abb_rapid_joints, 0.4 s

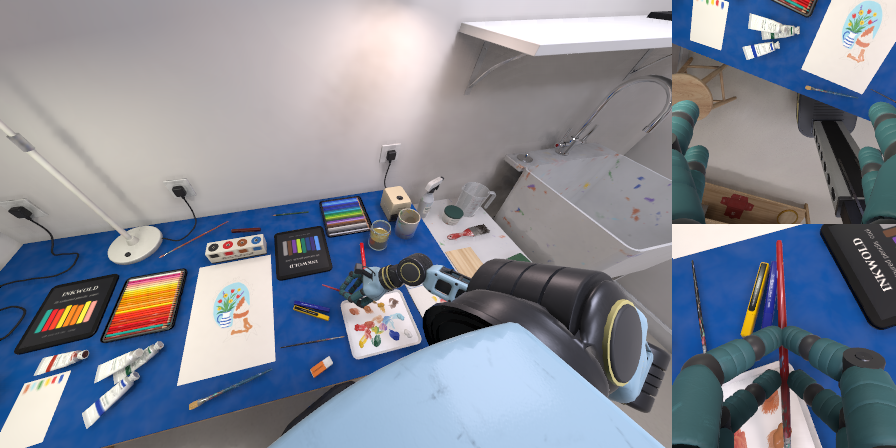R joints -44 39 8 124 67 -45 39, 331 -233 105, 45 52 -73, 76 -65 0, 0, tips 19 -7 130, 19 5 130, -19 10 131, -19 -10 131. L joints 119 57 -90 86 105 -116 123, 465 327 524, 0 0 -100, 0 -100 0, 112, tips 19 66 131, 19 -66 131, -19 -66 131, -19 66 131. Torso joints 773. Base. Head -34 49. Camera 117 -44 731, 54 -37 -75, -56 -83 0
T_ROB_R: MoveAbsJ [-43.7,39.1,7.9,123.9,66.7,-44.9,39.4], vmax, fine, tool0;
T_ROB_R: g_MoveTo 0.0;
T_ROB_R: Set_thumb [18.6,-7.3,130.2];
T_ROB_R: Set_index [18.6,4.8,129.7];
T_ROB_R: Set_middle [-18.6,9.9,130.6];
T_ROB_R: Set_ring [-18.6,-9.6,131.0];
T_ROB_L: MoveAbsJ [119.4,56.9,-89.8,85.9,105.4,-115.7,122.6], vmax, fine, tool0;
T_ROB_L: g_MoveTo 111.7;
T_ROB_L: Set_thumb [18.6,66.1,131.1];
T_ROB_L: Set_index [18.6,-66.1,131.0];
T_ROB_L: Set_middle [-18.6,-66.1,131.0];
T_ROB_L: Set_ring [-18.6,66.1,131.1];
Set_torso [773.4];
Set_base [0.0,0.0,0.0];
Set_head [-34.3,48.8];

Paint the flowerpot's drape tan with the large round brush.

T_ROB_R: MoveAbsJ [-43.5,38.6,7.6,124.2,65.0,-45.0,41.0], vmax, fine, tool0;
T_ROB_R: g_MoveTo 0.2;
T_ROB_R: Set_thumb [18.6,-6.3,129.5];
T_ROB_R: Set_index [18.6,3.0,128.8];
T_ROB_R: Set_middle [-18.6,5.6,129.5];
T_ROB_R: Set_ring [-18.6,-5.2,129.6];
Set_base [0.1,0.1,0.0];
